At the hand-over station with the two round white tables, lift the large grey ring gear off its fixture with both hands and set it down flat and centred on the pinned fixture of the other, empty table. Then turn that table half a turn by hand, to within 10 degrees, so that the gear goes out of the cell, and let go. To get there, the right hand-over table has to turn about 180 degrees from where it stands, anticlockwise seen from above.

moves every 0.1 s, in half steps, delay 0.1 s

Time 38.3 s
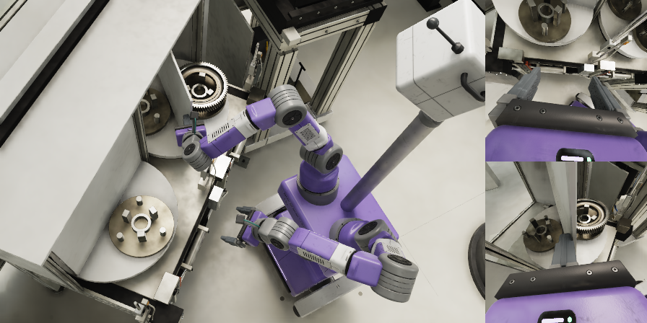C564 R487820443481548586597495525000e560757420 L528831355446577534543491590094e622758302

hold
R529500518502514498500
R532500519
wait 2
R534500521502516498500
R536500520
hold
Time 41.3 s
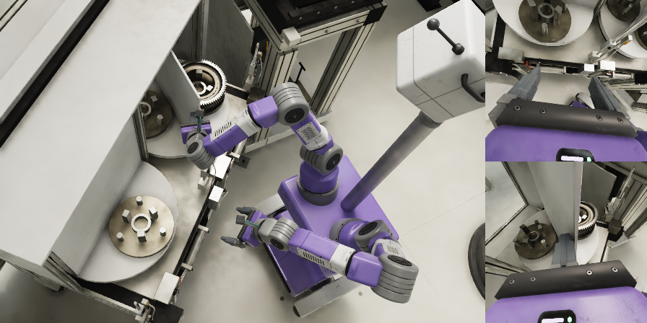C564 R494820447488546588598491518000e561756422 L528831355446577534543491590094e622758302

R548508547501516494500
R551508550501518494500
R551508552501516494500
R553508554501516492500
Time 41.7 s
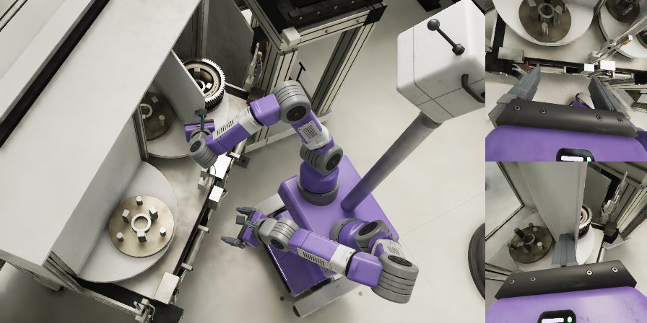C564 R497821449490545589598489516000e563754424 L528831354446577534543491590094e622758302

R554510556501514492500
R554510558501514492500
R555510562501512492500
R555510564500510490500
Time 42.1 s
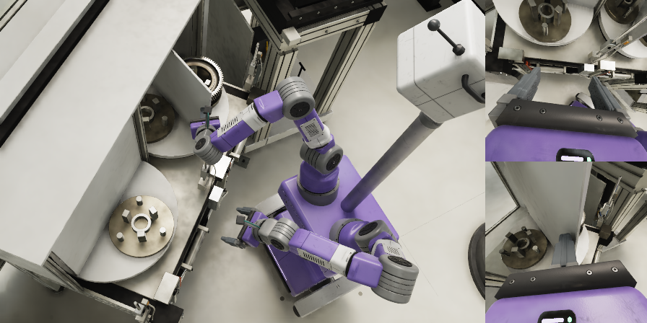C564 R503821454491544589597485517000e566753427 L528831354446577534543491590094e622758302

R496500499498502502500
hold
hold
hold
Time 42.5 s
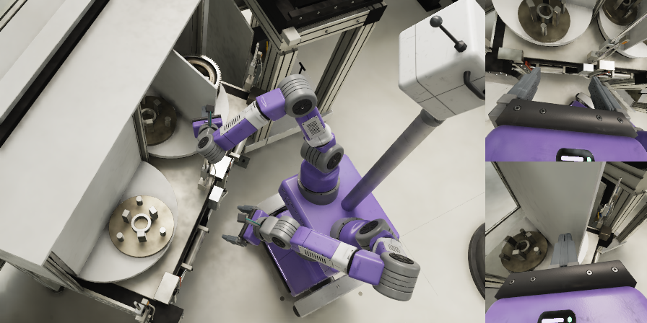C564 R503821454491544589598486517000e566753426 L529831355446577534543491590094e622758302

R500500502
R507500503
R517500503501504506500
R524498510503506508500
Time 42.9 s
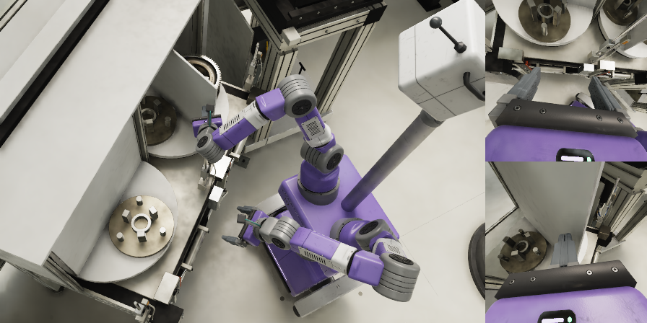C564 R504821454492544589598487516000e566753427 L529831355446577534543491590094e622758302

R523500517503506504500
R517500517500506502500
R520502523500508500500
R523502527500510498500
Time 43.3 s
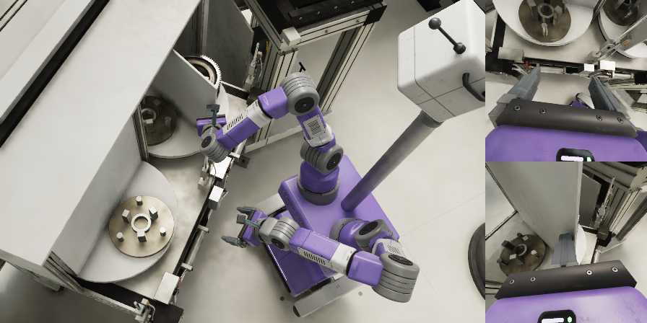C564 R506820455492543590599490513000e568752428 L528831355446577534543491590094e622758302

hold
hold
R525502528502508498500
R525502530504510497500
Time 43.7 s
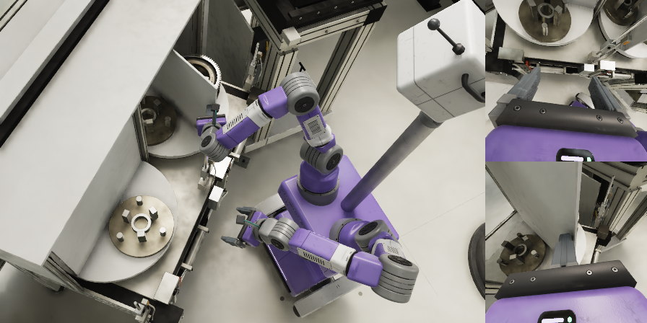C564 R506820455492544590599490513000e568752428 L528831355446577534543491590094e622758302

R526502532
R528502534
R528500534500512500500
hold
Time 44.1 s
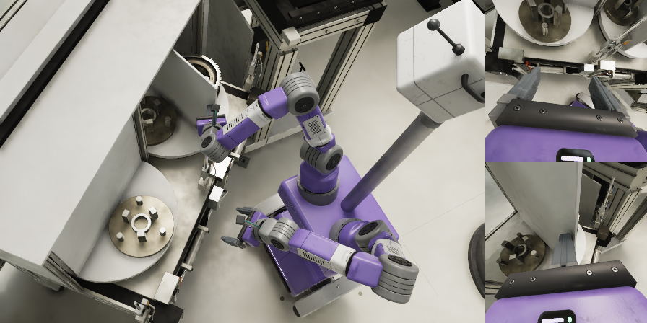C564 R506820455492543590599490514000e568752429 L528831355446577534543491590094e622758302

R528500536
hold
R528502536
R528502536502510498500
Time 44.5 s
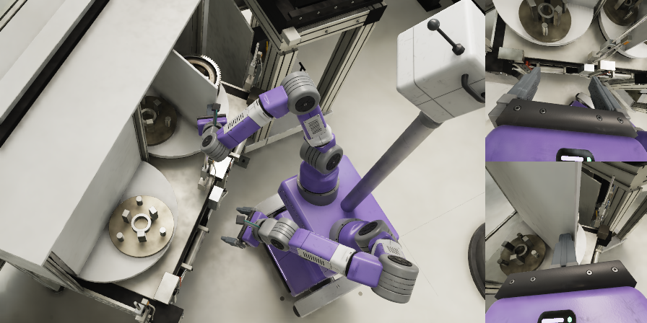C564 R507820456492544590599490514000e569752429 L528831355446577534543491590094e622758302

R530502538
R530502538504510497500
R531502540503510495500
R531502540
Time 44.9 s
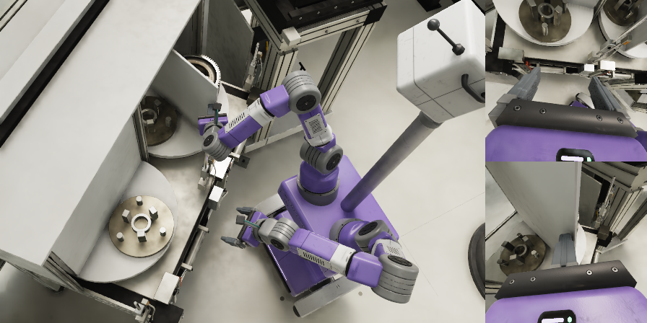C564 R507820456491543590598490515000e570752430 L528831355446577534543491590094e622758302

R531502540502510498500
R533502541502508498500
R533502541502508498500
R505498505500500500500
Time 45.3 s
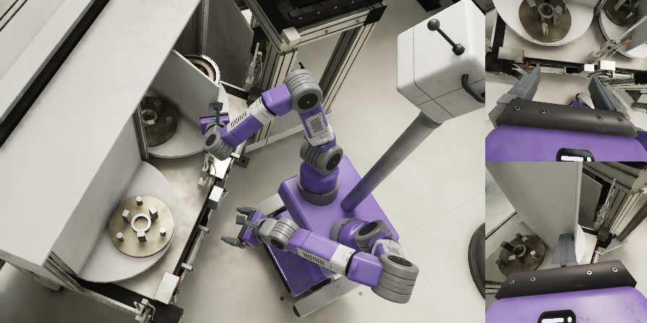C564 R508820457489543589598489517000e571751432 L528831354446577534543491590094e622758302

hold
hold
R502500502500504500500
hold
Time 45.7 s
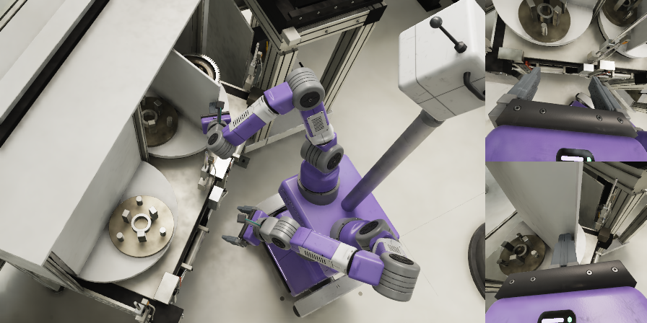C564 R508820458489544589598490518000e571751431 L529831355446577534543491590094e622758302

hold
R502502500500496498500
R501502496498488498500
R501502494495480497500
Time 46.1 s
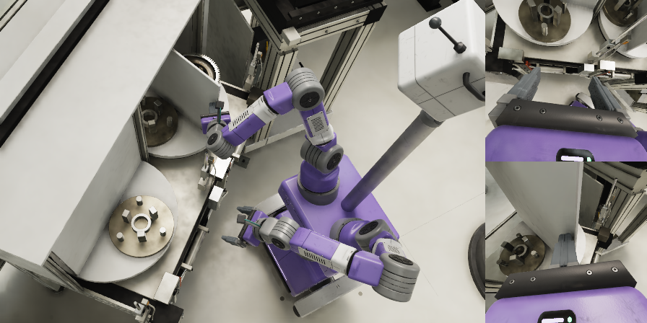C564 R509820457485544588597489522000e572751432 L529831355446577534543491590094e622758302

R499500492495472495500
R499500492495466495500
R501500496495464493500
R504500497495466493500
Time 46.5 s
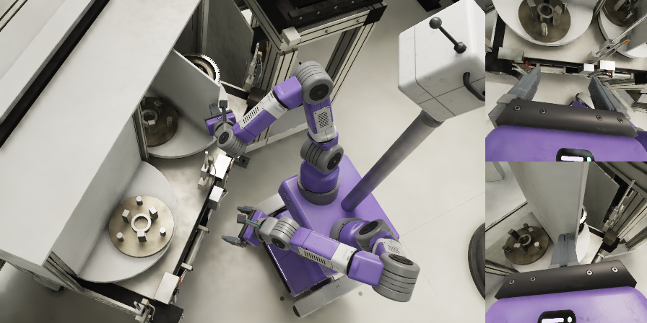C564 R509820456467549581588486545000e581749440 L529831355446577534544491590094e622758302

R504500497495472495500
R502500498497482496500
R500500500500492498500
hold
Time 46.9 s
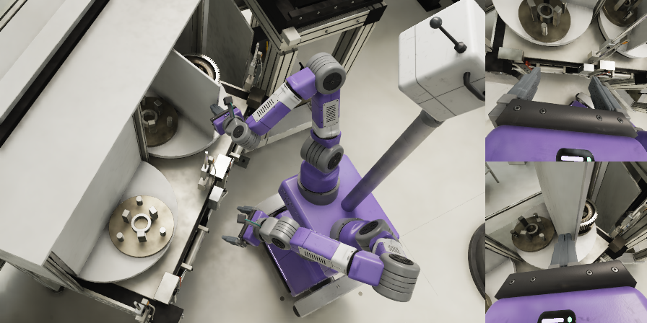C564 R509820455457551574580485558000e588749446 L529831355446577534544491590094e622758302

R500500500
hold
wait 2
Re498504511
hold
